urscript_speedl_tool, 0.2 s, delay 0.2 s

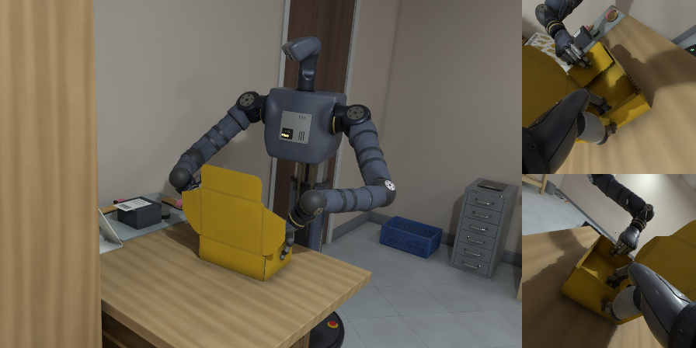R -102 595 1393, 24 96 -15, 82 -28 -50, 23, tips 15 32 123, 24 70 125, 6 70 125, -10 40 63, -21 39 57. L 100 609 1273, 2 100 -4, 86 -4 -51, 5, tips 16 -37 123, 23 -57 124, 7 -57 124, -10 -43 55, -22 -42 51. Base. Camera 661, 2 27 96, 100 -7 0

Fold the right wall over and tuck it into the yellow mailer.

speedl(in_tool([0.000, -0.001, -0.001, 0.00, 0.00, 0.00]), a=5) # right
rq_move(248) # right
set_thumb([0.002, 0.016, -0.004]) # right
set_index([0.001, -0.006, -0.001]) # right
set_middle([0.001, -0.011, 0.002]) # right
set_ring([0.000, 0.000, 0.000]) # right
set_little([0.000, 0.000, 0.000]) # right
speedl(in_tool([0.000, -0.002, -0.001, 0.00, 0.00, 0.00]), a=5) # left
rq_move(255) # left
set_thumb([0.000, 0.000, 0.000]) # left
set_index([0.000, 0.000, 0.000]) # left
set_middle([0.000, 0.000, 0.000]) # left
set_ring([0.000, 0.000, 0.000]) # left
set_little([0.000, 0.000, 0.000]) # left
set_base([0.000, 0.000, 0.00])
